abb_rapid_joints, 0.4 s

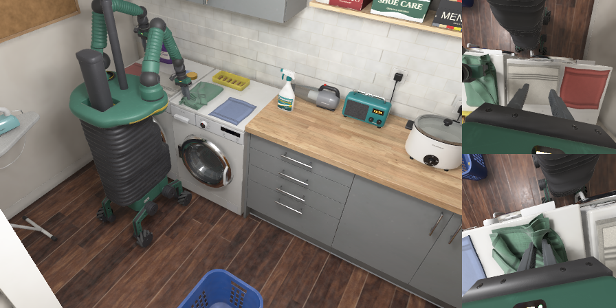R joints -26 41 -13 119 -7 24 23, 418 -152 878, 0 -20 -98, 0 98 -20, 16. L joints -30 7 -26 112 5 61 -7, 424 161 1131, 2 -2 -100, 15 99 -2, 50. Torso joints 700. Base. Camera -1198 -1541 2205, 64 40 -66, 54 -84 1
T_ROB_R: MoveAbsJ [-26.5,41.5,-12.7,119.1,-7.4,23.7,23.4], vmax, fine, tool0;
T_ROB_R: g_MoveTo 16.4;
T_ROB_L: MoveAbsJ [-29.6,6.6,-26.4,111.8,4.8,61.2,-7.3], vmax, fine, tool0;
T_ROB_L: g_MoveTo 49.6;
Set_torso [700.4];
Set_base [0.0,0.0,0.0];

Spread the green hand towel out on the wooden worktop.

T_ROB_R: MoveAbsJ [-22.5,40.4,-10.3,120.1,-6.4,22.2,20.5], vmax, fine, tool0;
T_ROB_R: g_MoveTo 8.1;
T_ROB_L: MoveAbsJ [-28.3,7.1,-23.8,114.5,8.0,56.1,-24.8], vmax, fine, tool0;
T_ROB_L: g_MoveTo 0.0;
Set_base [0.0,0.2,0.0];
